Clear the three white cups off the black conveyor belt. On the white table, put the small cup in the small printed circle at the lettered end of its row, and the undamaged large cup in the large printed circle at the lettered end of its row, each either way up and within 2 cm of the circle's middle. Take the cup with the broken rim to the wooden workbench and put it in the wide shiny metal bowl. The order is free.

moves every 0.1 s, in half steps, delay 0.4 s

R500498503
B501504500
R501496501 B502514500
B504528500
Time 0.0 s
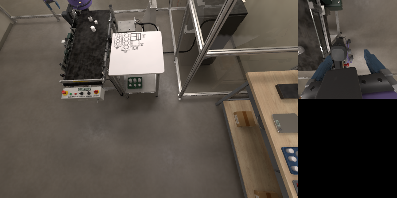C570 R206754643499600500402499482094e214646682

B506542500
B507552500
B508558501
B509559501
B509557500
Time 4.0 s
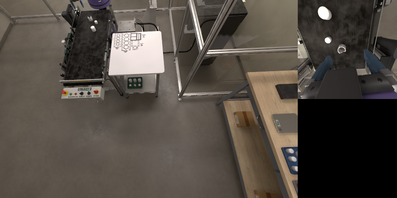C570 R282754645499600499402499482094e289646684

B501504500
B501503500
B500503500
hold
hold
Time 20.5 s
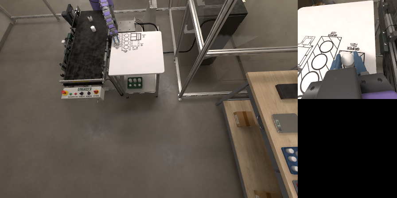C570 R396801547528555421406499466036e358753651

R496506504
R497504503
R497502503
R496504504
R496502504
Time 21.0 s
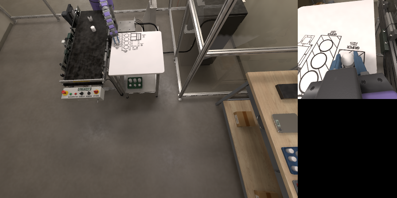C570 R396804547528555421406499466036e358752651

R497496503
hold
hold
hold
hold
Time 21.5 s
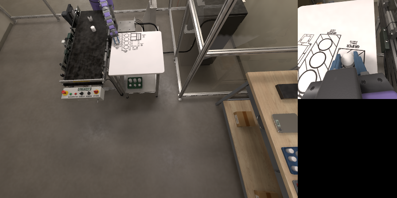C570 R396804548528555421406499466036e358753651

hold
R496496501500500500526
hold
hold
hold
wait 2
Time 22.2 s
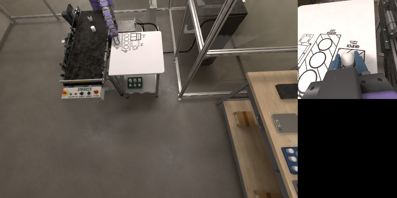C570 R396804547528555421406499466054e358753651

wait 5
R497494503
hold
hold
hold
R496490501
R497480503e500506500
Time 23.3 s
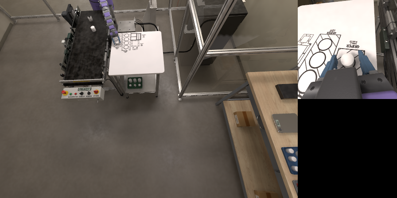C570 R396804548528555421406499466062e358753651

R499464501e500494500
R499452501e500480500
R494446503e499468499
R497446503e500468500
R497446503e500474500
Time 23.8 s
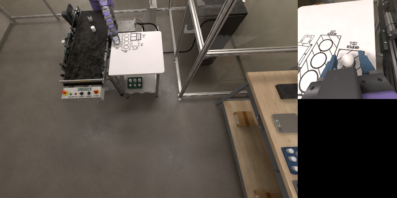C570 R396800547528555421406499466062e358749651

R496452501e500478500
R499450501e499476499
R500452503e500476497
R496456501e499482499
R496456501e499480499
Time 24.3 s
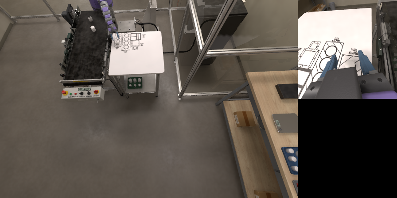C570 R396786547528555421406499466062e358735651

R497458503e500484500
R497468503e500496500
hold
hold
hold
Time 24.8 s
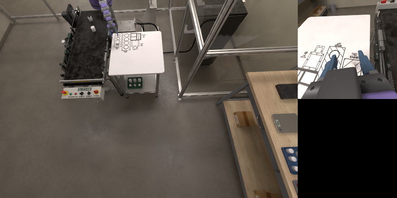C570 R396776547528555421406499466062e358724651

hold
hold
R480496514504502501522
R461496528508504503500
R442492541514504503500
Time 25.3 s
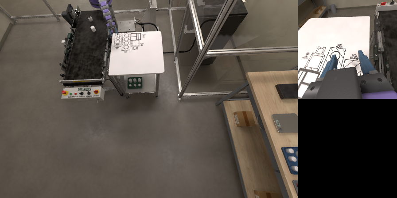C570 R396774547528555421406499466062e358723651

R431500550520506506500e476436507
R421502557523506506500e473442510
R418500563524506507500e465444513
R415498563524508507500e463448511
R415502563525508508500e460458514
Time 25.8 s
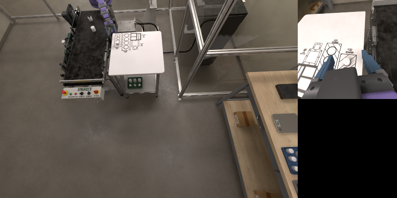C570 R385775556524563426405500469084e353706653

R414500561527508507500
R411500561527508507500
R410498563525508508500
R411502564525508508500
R413502563527510507500
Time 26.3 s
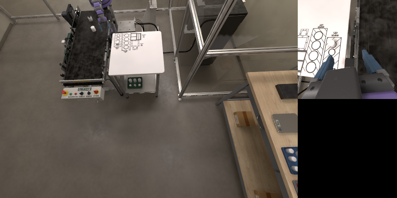C570 R360776574515580442403501477084e340690657

R413506565531512506500
R411512567534512505500
R410516566535512504500
R411520564534512503500
R414524561533512504500
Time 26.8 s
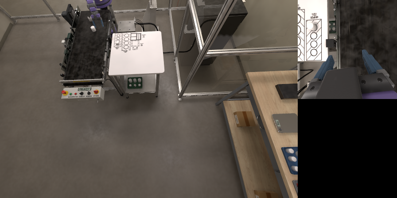C570 R339777590506591459401500484084e325681660

R421524557530512504500
R432522548525510503500
R444516537520508503500
R456512530517506503500
R477506517
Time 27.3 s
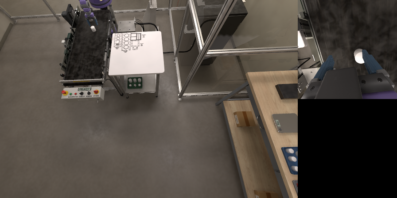C570 R315785607501599489400501496084e313682659

hold
hold
hold
hold
hold
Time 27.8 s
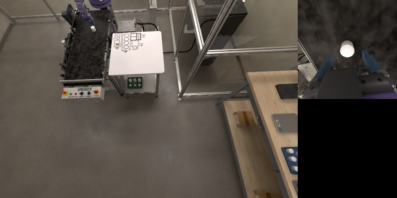C570 R308787612500600499400500499084e309685658

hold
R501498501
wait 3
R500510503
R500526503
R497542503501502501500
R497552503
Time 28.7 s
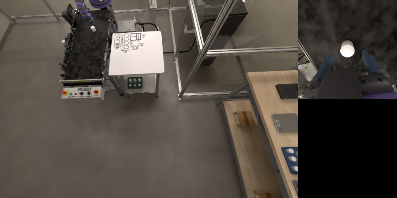C570 R308788612500600499400500499084e309686658

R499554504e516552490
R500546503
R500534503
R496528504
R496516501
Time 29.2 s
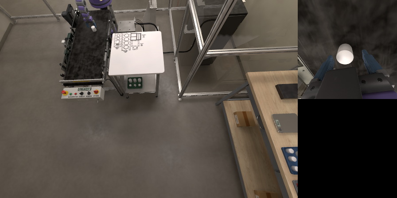C570 R308800612499600500400499500085e312696655

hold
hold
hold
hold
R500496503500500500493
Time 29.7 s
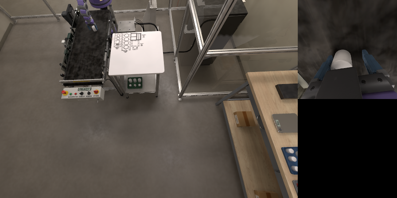C570 R308806613499600500400499500085e313701654

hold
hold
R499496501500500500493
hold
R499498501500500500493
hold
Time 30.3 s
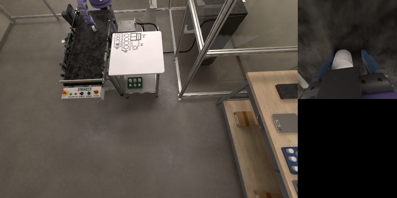C570 R308806613499600500400499500078e313701654

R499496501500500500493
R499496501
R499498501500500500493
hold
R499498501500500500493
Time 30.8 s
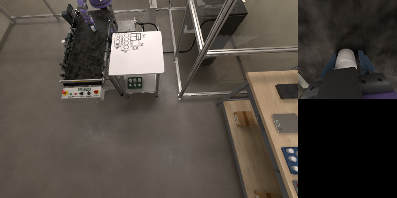C570 R308806613499600500400499500059e313701654

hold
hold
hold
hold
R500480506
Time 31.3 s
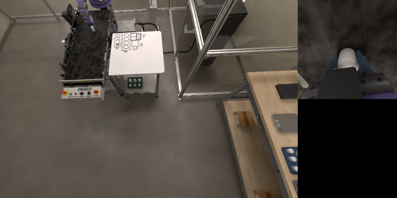C570 R308806613499600500400499500052e313701654

R501460507497498500500
R504438513497496500500
R506428520500496500500
R510418527503494500500
R510418532503492500500
R512420540503492500500
R516424547503492500500
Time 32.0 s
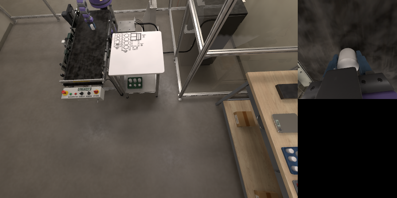C570 R309795615499600498400499498052e310690659

R521428552501492499500
R524434558503492497500
R527438564504492499500
R529444565503492500500
R527452564503494500500
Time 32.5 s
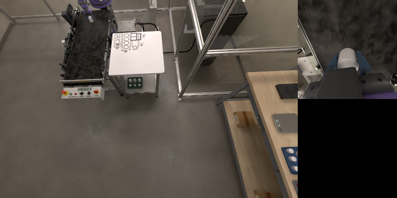C570 R313776624498600497400498491052e304669668

R524460558504494499500
R520472545e497480525
R514480534503498500500
R507488518
hold
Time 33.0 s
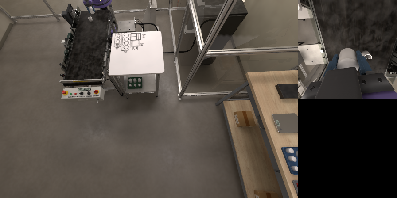C570 R320761640498600497401498484052e303654680

hold
hold
hold
B500497500
B499491500
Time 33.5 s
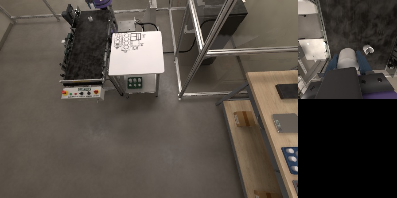C570 R323758645499600499402499483052e303652682

B497485500
B496479500
B495473500
B494468500
B493462500
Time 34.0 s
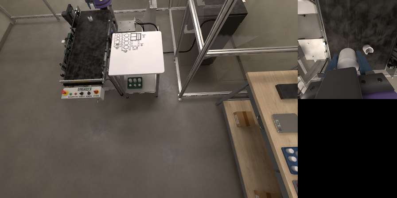C570 R322758645498600499402498483052e299652682

R497496503 B492457500
B492453501
B491448501
B490444500
B489440500
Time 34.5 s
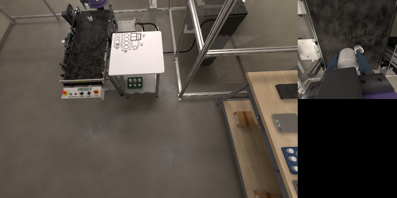C570 R303758645498600499402498483052e279652683

B489437500
B488435500
B488432500
B488430500
B487429500
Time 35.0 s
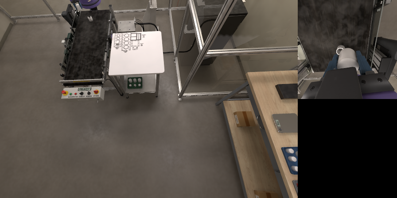C570 R269758645499600499402498483052e247652683

B487429500
B487428501
B487429501
B488429500
B488431500
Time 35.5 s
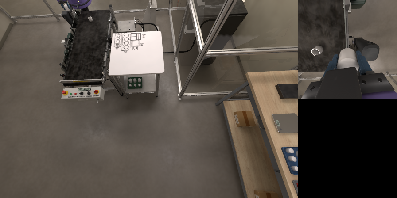C570 R230758645499600499402498483052e209652683

B488433500
B488435500
B489439500
B490443500
B491447500
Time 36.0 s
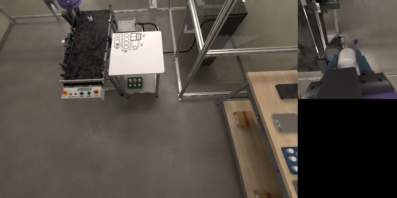C570 R195758645499600499402499482052e170652682

B491451501
B492455501
B493460500
B494465500
B495472500
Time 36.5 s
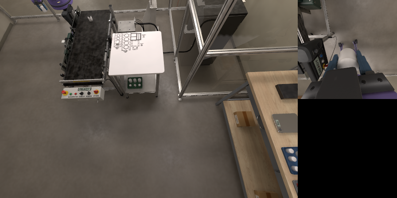C570 R159758645499600499402499482052e139652682

B496477500
B497483500
B498489500
hold
B501499500
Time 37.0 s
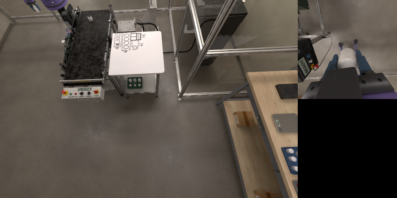C570 R142758645499600499402499482052e121652682

B504499500
B507499500
B511498500
B515497500
B518496500
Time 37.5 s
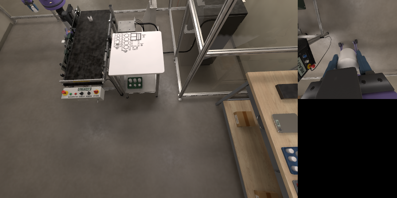C570 R139757645499600499402498482052e119652681

B521496500
B524496500
B528496500
B530495500
B534494500
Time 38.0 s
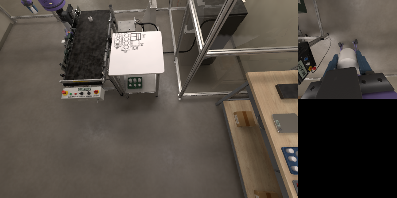C570 R139758637499600499402498482052e118652673

B537493500
B540493500
B542493500
B546492500
B548491500
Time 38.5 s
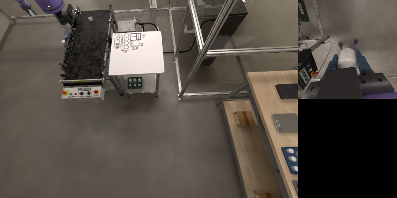C570 R139757620499600499402498482052e118652655

B550491500
B552490501
B555490501
B558490500
B559489500
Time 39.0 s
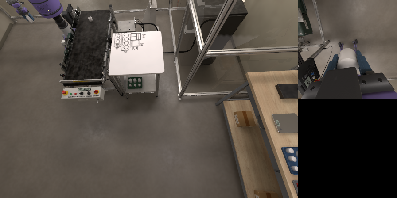C570 R139758595499600499402498482052e118652629

B562489500
B563489500
B565488500
B568488500
B569488500
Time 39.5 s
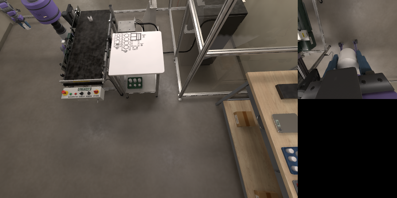C570 R139758560499600499402498482052e118652597

B569487500
B571487500
B572487500
B573487500
B572487501
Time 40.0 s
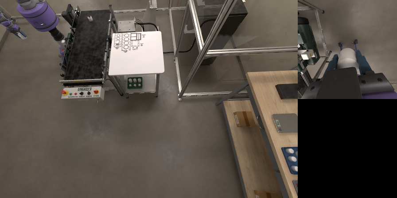C570 R139758526499600499402498482052e119652559

B574486501
B574486500
B574487500
B575487500
B575487500
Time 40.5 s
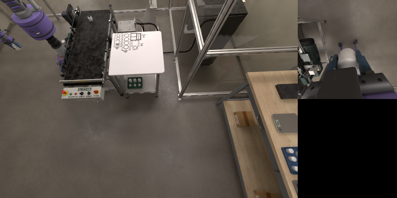C570 R140758485499600499402498482052e119652518

B574486500
B573486500
B573487500
B573487500
B571487500
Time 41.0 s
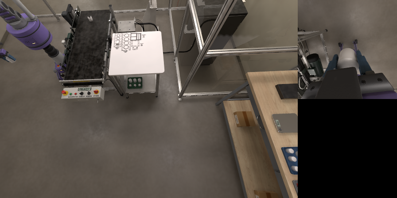C570 R140758443499600499402498482052e119652476

B571487500
B570488500
B568488501
B566488501
B565488500
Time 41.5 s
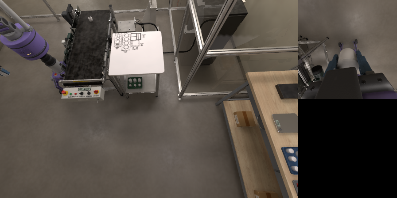C570 R140757403499600499402498482052e119652436

B563489500
B561489500
B560489500
B557489500
B555490500
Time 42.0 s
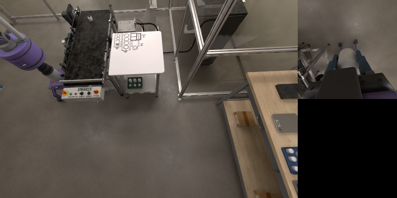C570 R140758365499600499402498482052e120652399

B552491500
B551491500
B548491500
B545492500
B542493500
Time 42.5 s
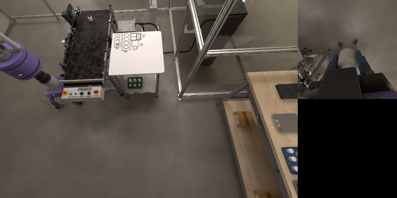C570 R140758333499600499402499482052e120652367

B540493500
B536493500
B533494500
B530494500
B528495500
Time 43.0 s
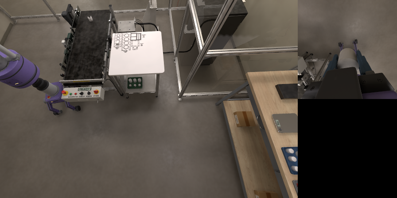C570 R141758307499600499402499482052e120652342

B524496500
B521496500
B518497501
B514498500
B510498500
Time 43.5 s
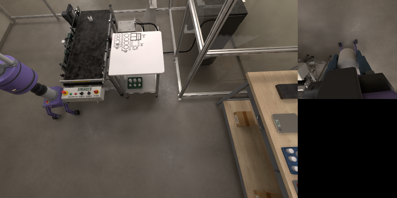C570 R141758290499600499402499482052e120652326

B507498500
B504499500
B502500501
B504500503
B508499507
